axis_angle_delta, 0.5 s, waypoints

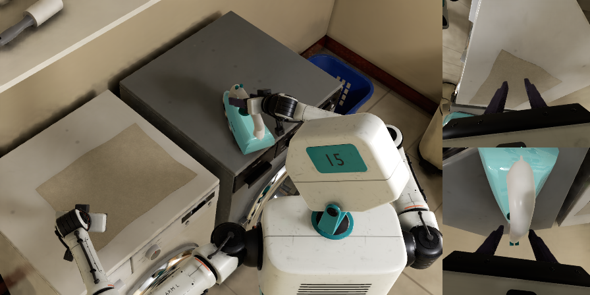R 685 159 118, 68 41 -61, -39 90 17, 70. L 252 615 71, 57 -4 -82, 6 100 0, 46. Camera -664 366 1567, 62 -7 -78, -3 -100 7

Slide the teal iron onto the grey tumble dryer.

right position: 0.0 0.0 0.0; rotation: 0.59 -0.71 -0.37 0.1; gripper: 2.2
left position: 0.0 0.0 0.0
